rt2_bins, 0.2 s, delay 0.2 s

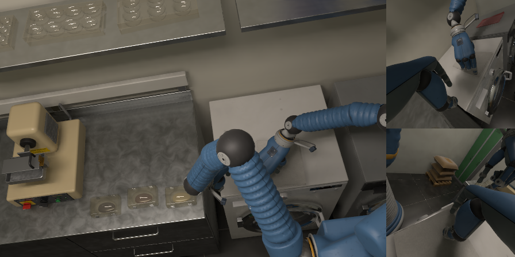R 498 276 34, -2 3 -100, -53 85 4, 37, tips 26 31 198, 27 118 200, 10 70 120, -18 64 107. L 459 489 160, 4 -2 -100, -84 54 -4, 25, tips 27 -39 198, 28 -110 200, 11 -70 119, -18 -65 106. Camera -227 442 1847, 50 8 -86, -9 -99 -14

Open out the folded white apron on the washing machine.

0 127 128 126 128 128 128 194 128 128 128 128 128 128 128 128 128 128 128 128 128 128 128 128 128 128 213 128 128 128 128 128 128 128 128 128 128 128 128
